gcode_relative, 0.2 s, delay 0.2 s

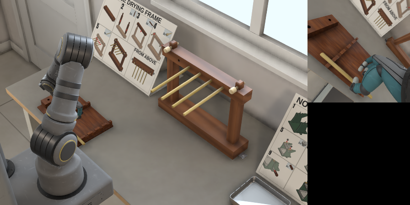R 261 266 56, -35 1 -94, 93 -10 -35, 11, tips 14 23 91, 15 56 91, 6 36 62. Base. Camera -356 -891 1280, 49 56 -67, 74 -67 -2

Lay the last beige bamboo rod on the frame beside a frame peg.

G91 G1 X-0.1 Y0.0 Z-0.8 A0.0 B0.0 C0.0 S10.6
